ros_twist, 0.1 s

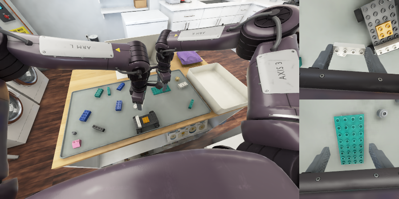R 565 -190 61, 0 0 -100, 99 11 0, 78. L 433 -36 89, 1 0 -100, -93 37 -1, 62. Base. Head -12 54. Camera 129 -17 538, 57 -12 -81, -21 -98 0

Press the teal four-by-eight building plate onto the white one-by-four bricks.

right_twist: {linear: {x: 0.000, y: 0.000, z: 0.000}, angular: {x: 0.00, y: 0.00, z: 0.00}}
right_gripper: {position: 0.078}
left_twist: {linear: {x: -0.186, y: -0.104, z: 0.020}, angular: {x: 0.03, y: 0.02, z: 0.62}}
left_gripper: {position: 0.052}
cmd_vel: {linear: {x: 0.000, y: 0.000}, angular: {z: 0.00}}
head: {pan: 0.00, tilt: 0.00}
